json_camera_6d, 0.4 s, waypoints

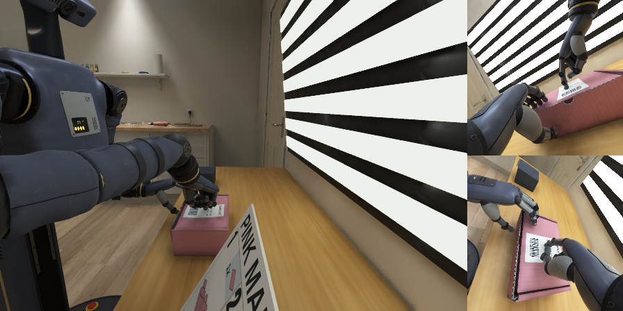R -100 165 588, -4 98 17, 45 -13 88, 0, tips 33 78 95, 29 110 121, 5 41 64, -10 38 58, -22 37 54. L -155 161 712, 70 70 11, -71 71 0, 57, tips 15 -10 125, 21 -83 125, 4 -83 125, -13 -83 122, -28 -85 110. Base. Camera 376, 2 -98 -22
{"right": {"position": [-0.100, 0.165, 0.588], "rotation": [-0.890, -0.113, 0.442, 0.455, -0.133, 0.881], "gripper": 0.000, "thumb": [0.033, 0.078, 0.095], "index": [0.029, 0.110, 0.121], "middle": [0.005, 0.041, 0.064], "ring": [-0.010, 0.038, 0.058], "little": [-0.022, 0.037, 0.054]}, "left": {"position": [-0.155, 0.161, 0.712], "rotation": [0.079, 0.072, -0.994, -0.705, 0.709, -0.005], "gripper": 0.057, "thumb": [0.015, -0.010, 0.125], "index": [0.021, -0.083, 0.125], "middle": [0.004, -0.083, 0.125], "ring": [-0.013, -0.083, 0.122], "little": [-0.028, -0.085, 0.110]}, "base": [0.000, 0.000, 0.000]}

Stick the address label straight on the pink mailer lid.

{"right": {"position": [-0.100, 0.173, 0.588], "rotation": [-0.888, -0.114, 0.445, 0.456, -0.096, 0.885], "gripper": 0.000, "thumb": [0.033, 0.078, 0.095], "index": [0.029, 0.107, 0.122], "middle": [0.005, 0.040, 0.065], "ring": [-0.010, 0.037, 0.058], "little": [-0.021, 0.037, 0.054]}, "left": {"position": [-0.154, 0.169, 0.715], "rotation": [0.079, 0.071, -0.994, -0.706, 0.708, -0.006], "gripper": 0.057, "thumb": [0.015, -0.011, 0.125], "index": [0.021, -0.082, 0.125], "middle": [0.004, -0.083, 0.125], "ring": [-0.013, -0.084, 0.122], "little": [-0.027, -0.085, 0.110]}, "base": [0.000, 0.000, 0.000]}
